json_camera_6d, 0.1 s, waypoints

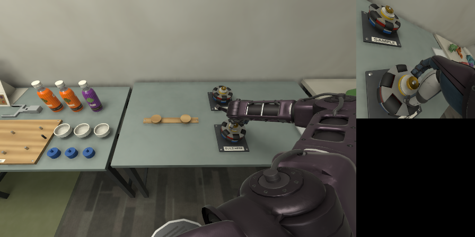R 278 27 738, 0 64 77, 75 -51 42, 52, tips 10 4 104, 20 68 105, 5 69 105, -8 34 55, -18 33 49. Base. Head -31 50. Camera 689, 0 -64 -77
{"arm": {"position": [0.278, 0.027, 0.738], "rotation": [-0.663, -0.574, 0.480, 0.748, -0.510, 0.424], "gripper": 0.052, "thumb": [0.010, 0.004, 0.104], "index": [0.020, 0.068, 0.105], "middle": [0.005, 0.069, 0.105], "ring": [-0.008, 0.034, 0.055], "little": [-0.018, 0.033, 0.049]}, "base": [0.000, 0.000, 0.000], "head": [-0.537, 0.874]}

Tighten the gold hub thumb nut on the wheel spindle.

{"arm": {"position": [0.280, 0.029, 0.737], "rotation": [-0.677, -0.564, 0.473, 0.736, -0.520, 0.433], "gripper": 0.045, "thumb": [0.012, 0.010, 0.104], "index": [0.020, 0.068, 0.105], "middle": [0.005, 0.068, 0.105], "ring": [-0.008, 0.034, 0.055], "little": [-0.017, 0.032, 0.050]}, "base": [0.000, 0.000, 0.001], "head": [-0.532, 0.874]}
